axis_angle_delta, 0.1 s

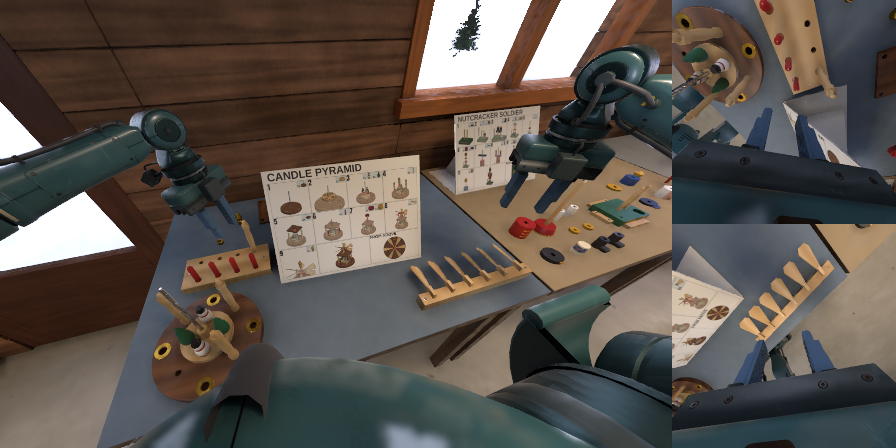R 328 -472 279, -1 0 -100, -57 -82 1, 50. L 524 107 203, -12 -17 -98, 81 -59 0, 34. Base. Head -17 43. Camera 108 -24 548, 69 -21 -69, -29 -96 0

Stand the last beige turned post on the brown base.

right position: 0.0 0.0 0.0
left position: 3.1 0.2 0.1; rotation: -0.18 0.11 0.98 16.9
head: -0.1 0.0
